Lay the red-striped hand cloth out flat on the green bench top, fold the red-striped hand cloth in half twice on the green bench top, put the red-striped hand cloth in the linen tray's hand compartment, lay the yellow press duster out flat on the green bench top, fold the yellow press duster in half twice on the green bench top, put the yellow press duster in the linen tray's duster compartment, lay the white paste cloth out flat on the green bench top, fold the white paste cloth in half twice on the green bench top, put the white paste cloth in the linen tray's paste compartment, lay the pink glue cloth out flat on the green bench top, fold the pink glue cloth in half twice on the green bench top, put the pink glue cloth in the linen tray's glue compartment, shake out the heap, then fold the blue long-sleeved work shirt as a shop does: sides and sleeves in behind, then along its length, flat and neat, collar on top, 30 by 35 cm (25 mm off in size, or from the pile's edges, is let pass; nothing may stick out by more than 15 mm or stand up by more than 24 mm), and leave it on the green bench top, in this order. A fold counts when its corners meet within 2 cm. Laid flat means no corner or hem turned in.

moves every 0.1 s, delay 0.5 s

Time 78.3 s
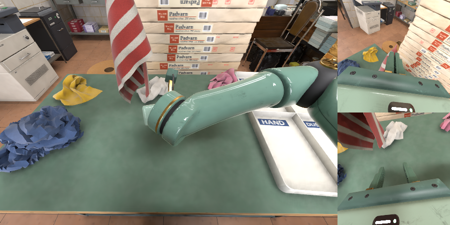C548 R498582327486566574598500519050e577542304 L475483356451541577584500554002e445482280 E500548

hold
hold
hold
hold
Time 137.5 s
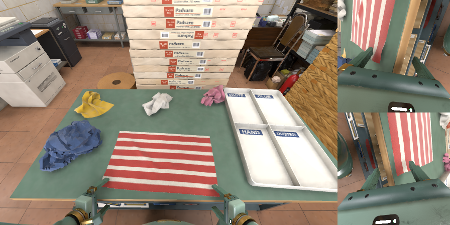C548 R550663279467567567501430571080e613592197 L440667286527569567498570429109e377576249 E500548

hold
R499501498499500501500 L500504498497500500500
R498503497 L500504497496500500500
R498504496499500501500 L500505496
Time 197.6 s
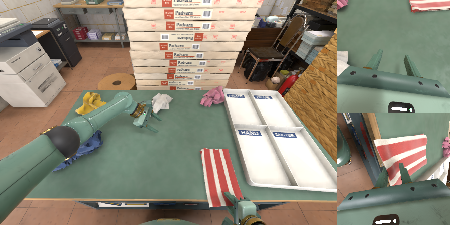C548 R561660277486573567501433574030e631582235 L493647359568573492472516406060e432582295 E500548

R500500499500500500494
R500500499
R500500499
hold
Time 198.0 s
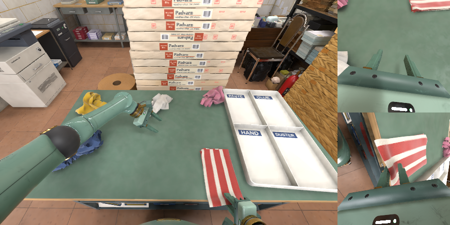C548 R561660277486573567501433574023e631582235 L493647359568573492472516406060e432582295 E500548

hold
hold
hold
hold
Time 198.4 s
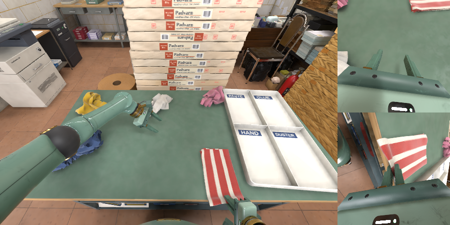C548 R561660276486573567501433574008e631582234 L493647359568573492472516406060e432582295 E500548

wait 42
R500500500500500500495
R500500499
hold
hold
hold
hold
hold
hold
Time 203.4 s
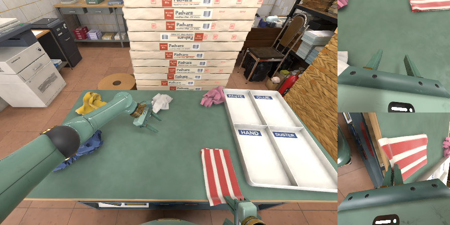C548 R561660276486573567501433574004e631582234 L493647359568573492472516406060e432582295 E500548

R500492505494500500500
R500484510487500500500
R499480513484500500500
R499480513484500500500
R500480512485500500500
R500480511485500500500
R500478511486500500500
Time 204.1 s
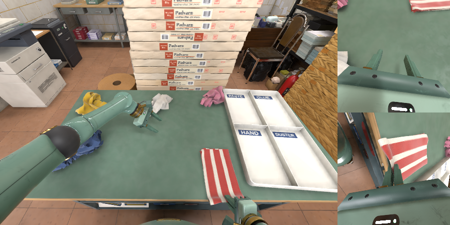C548 R561658278486577563502437578004e631581235 L493647359568573492472517406060e432582295 E500548

R499477510488500500500
R499477510489500500500
R499477511490500500500
R499477512490500500500
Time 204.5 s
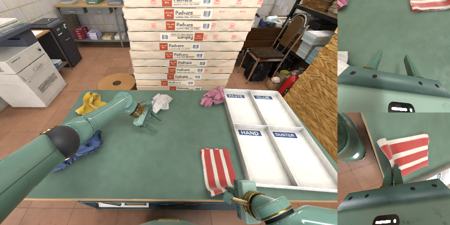C548 R561648284486590541502459591004e634574244 L493647359568573492472516406060e432582295 E500548

R500477512489500500500
R500476512489500500500
R500476511490501500500
R500476511492500500500
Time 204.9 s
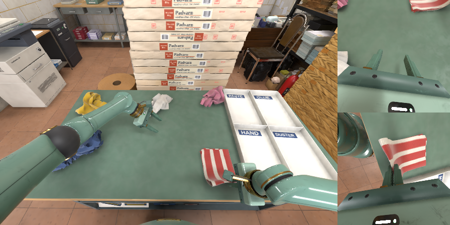C548 R561638288486595526501474596004e635569250 L493647359568573492472516406060e432582295 E500548

R499476510494500500500
R499476511495500500500
R500477511495500500500
R501477511496500500500
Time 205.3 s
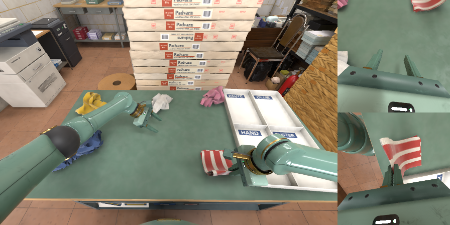C548 R561629293486598514501486599004e634567256 L493647359568573492472516406060e432582295 E500548

R501477511496500500500
R500477511496500500500
R501477511496500500500
R505478513497500500500
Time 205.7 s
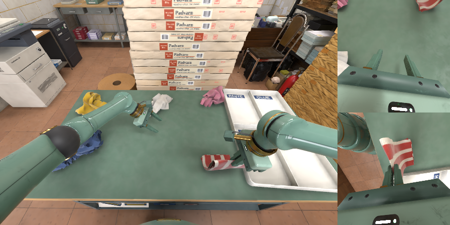C548 R561619298486599505501495600004e633563262 L493647359568573492472516406060e432582295 E500548

R510478515
R512478515
R512477514
R511476515
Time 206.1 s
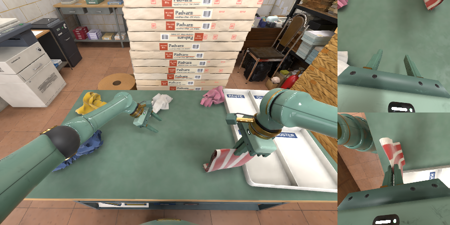C548 R561609303486599500501501600004e632559267 L493647359568573492472516406060e432582295 E500548

R510478514
R506486508
hold
R500499500
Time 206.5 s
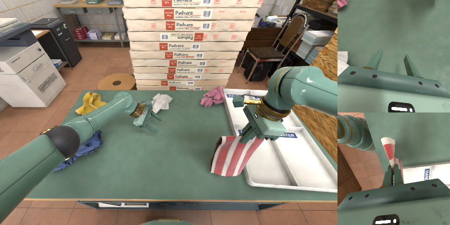C548 R565600309486599498501503600004e631554269 L493647359568573492472516406060e432582295 E500548

hold
hold
hold
hold
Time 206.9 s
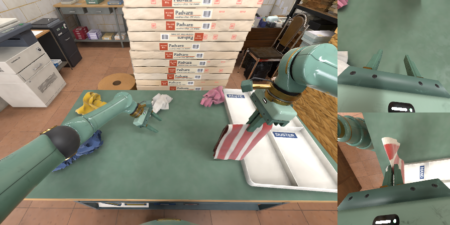C548 R569592314486599498501503600004e632550271 L493647359568573492472516406060e432582295 E500548

hold
hold
hold
hold
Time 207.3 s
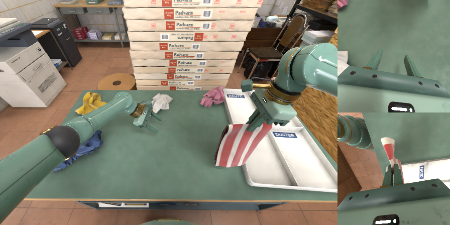C548 R569592314486599498501502600004e631550271 L493647359568573492472516406060e432582295 E500548

hold
hold
hold
hold
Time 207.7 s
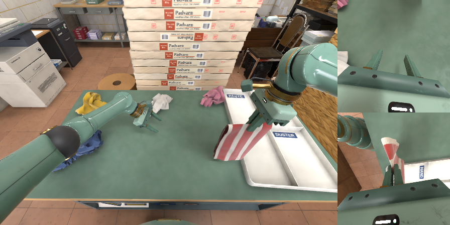C548 R569592314486599498501502600004e631550271 L493647359568573492472516406060e432582295 E500548

hold
hold
hold
hold
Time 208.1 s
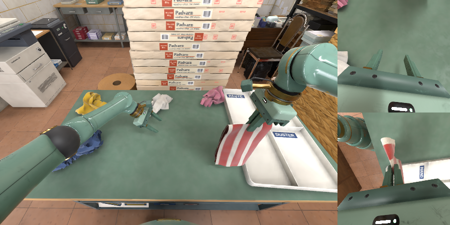C548 R569592314486599498501502600004e631550271 L493647359568573492472516406060e432582295 E500548

hold
hold
hold
hold
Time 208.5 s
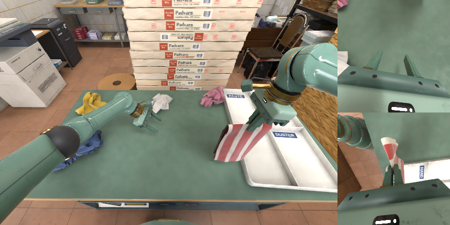C548 R569592314486599498501502600004e631550271 L493647359568573492472516406060e432582295 E500548

hold
hold
hold
R510499505500501500500
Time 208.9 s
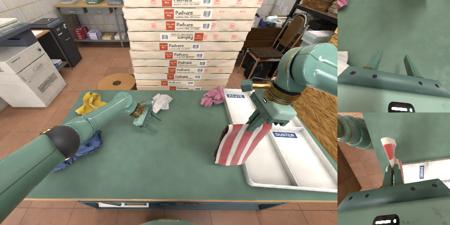C548 R569592314486599498501502600004e631550271 L493647359568573492472516406060e432582295 E500548

R520499511501501500500
R524499514
R524498514502501500500
R523498513
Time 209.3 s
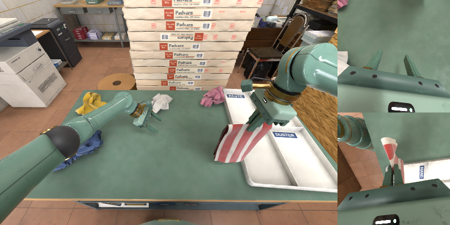C548 R569592314486599498501502600004e631550271 L493647359568573492472516406060e432582295 E500548

R524498512502501500500
R525498513502501499500
R525498513502501499500
R524498513
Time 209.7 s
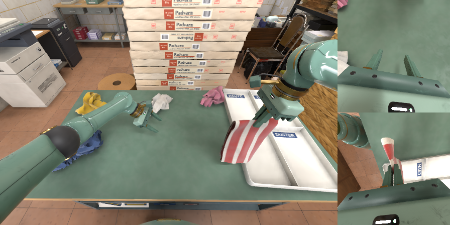C548 R578592319486599499503501600004e633550268 L493647359568573492472516406060e432582295 E500548

R524498513502501500500
R524498513502501500500
R523498512502501500500
R519499513
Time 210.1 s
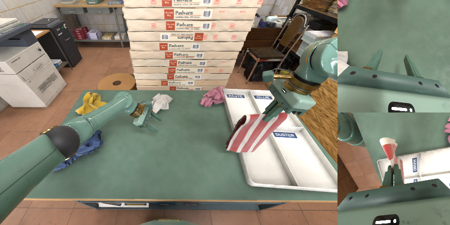C548 R587591324486599502504499600004e634549265 L493647359568573492472516406060e432582295 E500548

R515500515502501499500
R513501516502501499500
R513502515502501500500
R514502515502501500500
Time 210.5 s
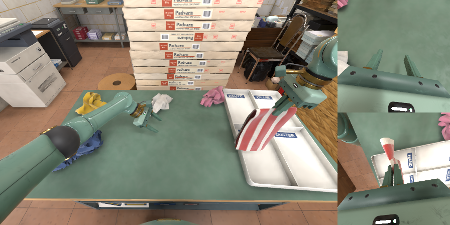C548 R598591331486599505505496600004e635549264 L493647359568573492472516406060e432582295 E500548

R514502516
R513501516502501499500
R513500515
R514500514502501500500
